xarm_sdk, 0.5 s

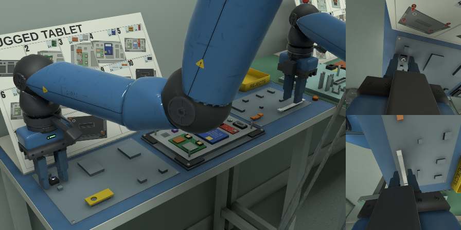R 384 -316 38, -1 0 -100, 100 0 -1, 24. L 477 369 17, 0 0 -100, 3 -100 0, 30. Base. Camera -173 591 487, 69 -57 -45, -64 -77 0
right.set_servo_cartesian([383.9, -315.5, 38.2, -179.6, 0.2, 89.8])
right.set_gripper_position(221)
left.set_servo_cartesian([477.4, 369.5, 16.8, 179.9, 0.1, 1.5])
left.set_gripper_position(269)
base.move(0.0, 0.0, 0.0)

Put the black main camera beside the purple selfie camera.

left.set_servo_cartesian([477.6, 369.5, 17.1, 179.9, 0.1, 2.0])
left.set_gripper_position(0)
